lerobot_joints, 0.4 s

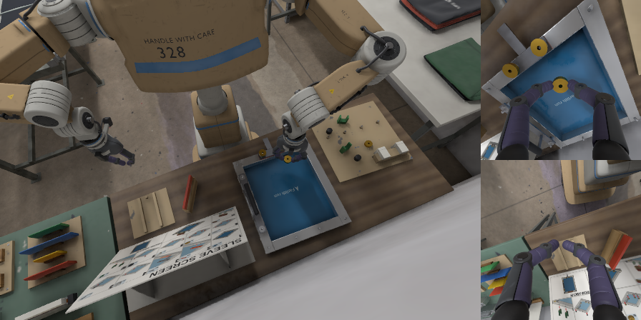R joints 93 55 -98 139 -85 -4 95, 260 -311 161, 0 0 -100, 20 98 0, 4, tips 0 -11 146, 0 10 146. L joints 75 31 -91 105 -85 -15 49, 339 217 85, 0 0 -100, 42 91 0, 20, tips 0 18 146, 0 -19 146. Torso joints 631. Base. Camera 648 37 836, -41 2 -91, 21 98 -7
{"right_j1.pos": 92.6, "right_j2.pos": 55.2, "right_j3.pos": -98.3, "right_j4.pos": 138.6, "right_j5.pos": -84.9, "right_j6.pos": -4.0, "right_j7.pos": 94.9, "right_grip.pos": 4, "right_thumb_x.pos": 0.0, "right_thumb_y.pos": -10.9, "right_thumb_z.pos": 146.4, "right_index_x.pos": 0.0, "right_index_y.pos": 10.1, "right_index_z.pos": 146.3, "left_j1.pos": 74.8, "left_j2.pos": 30.9, "left_j3.pos": -90.6, "left_j4.pos": 105.2, "left_j5.pos": -85.1, "left_j6.pos": -15.1, "left_j7.pos": 48.7, "left_grip.pos": 16, "left_thumb_x.pos": 0.0, "left_thumb_y.pos": 18.2, "left_thumb_z.pos": 145.6, "left_index_x.pos": 0.0, "left_index_y.pos": -18.6, "left_index_z.pos": 145.8, "t1.pos": 630.7, "forward.pos": 0.0, "left.pos": 0.0, "turn_left.pos": 0.0}

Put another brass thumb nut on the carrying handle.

{"right_j1.pos": 92.6, "right_j2.pos": 55.3, "right_j3.pos": -98.3, "right_j4.pos": 138.6, "right_j5.pos": -84.9, "right_j6.pos": -4.0, "right_j7.pos": 94.9, "right_grip.pos": 4, "right_thumb_x.pos": 0.0, "right_thumb_y.pos": -10.9, "right_thumb_z.pos": 146.4, "right_index_x.pos": 0.0, "right_index_y.pos": 10.5, "right_index_z.pos": 146.5, "left_j1.pos": 77.1, "left_j2.pos": 11.9, "left_j3.pos": -92.8, "left_j4.pos": 92.6, "left_j5.pos": -85.0, "left_j6.pos": -13.2, "left_j7.pos": 55.0, "left_grip.pos": 4, "left_thumb_x.pos": 0.0, "left_thumb_y.pos": 9.1, "left_thumb_z.pos": 141.9, "left_index_x.pos": 0.0, "left_index_y.pos": -4.5, "left_index_z.pos": 140.5, "t1.pos": 630.7, "forward.pos": 0.0, "left.pos": 0.0, "turn_left.pos": 0.0}
